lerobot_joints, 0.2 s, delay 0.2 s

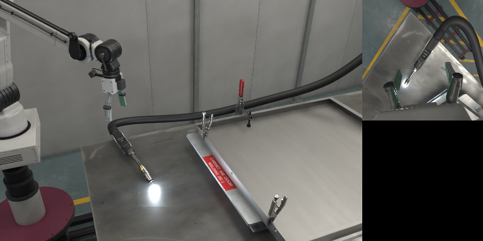R joints 40 17 111 0 90 -2, 498 -397 188, 0 0 -100, 62 79 0, 109. Torso joints 225. Base. Camera 354 -1599 840, 28 81 -51, 94 -33 -1
{"j1.pos": 40.2, "j2.pos": 16.7, "j3.pos": 111.5, "j4.pos": -0.1, "j5.pos": 89.8, "j6.pos": -2.3, "grip.pos": 87, "t1.pos": 225.3, "forward.pos": 0.0, "left.pos": 0.0, "turn_left.pos": 0.0}

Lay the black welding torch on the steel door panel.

{"j1.pos": 38.4, "j2.pos": 16.2, "j3.pos": 115.4, "j4.pos": -0.2, "j5.pos": 90.0, "j6.pos": 17.5, "grip.pos": 85, "t1.pos": 225.3, "forward.pos": 0.0, "left.pos": 0.0, "turn_left.pos": 0.0}
